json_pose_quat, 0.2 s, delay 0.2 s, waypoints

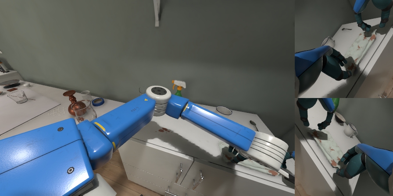R 551 -328 157, 0 0 -100, 85 52 0, 28, tips 15 25 124, 21 68 125, 4 68 125. L 511 -155 156, 0 0 -100, -100 7 0, 28, tips 16 -25 124, 21 -68 126, 4 -69 125. Base. Head 33 35. Camera 128 46 611, 69 45 -57, 55 -84 0
{"right": {"position": [0.551, -0.328, 0.157], "rotation": [0.001, 0.488, 0.873, 0.001], "gripper": 0.028, "thumb": [0.015, 0.025, 0.124], "index": [0.021, 0.068, 0.125], "middle": [0.004, 0.068, 0.125]}, "left": {"position": [0.511, -0.155, 0.156], "rotation": [0.001, -0.681, 0.732, 0.002], "gripper": 0.028, "thumb": [0.016, -0.025, 0.124], "index": [0.021, -0.068, 0.126], "middle": [0.004, -0.069, 0.125]}, "base": [0.000, 0.000, 0.000], "head": [0.579, 0.604]}

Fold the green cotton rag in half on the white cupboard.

{"right": {"position": [0.554, -0.328, 0.139], "rotation": [0.001, 0.488, 0.873, 0.002], "gripper": 0.029, "thumb": [0.015, 0.025, 0.125], "middle": [0.004, 0.069, 0.126]}, "left": {"position": [0.512, -0.152, 0.138], "rotation": [0.008, -0.681, 0.732, -0.006], "gripper": 0.029, "thumb": [0.015, -0.025, 0.124], "index": [0.021, -0.069, 0.126]}}
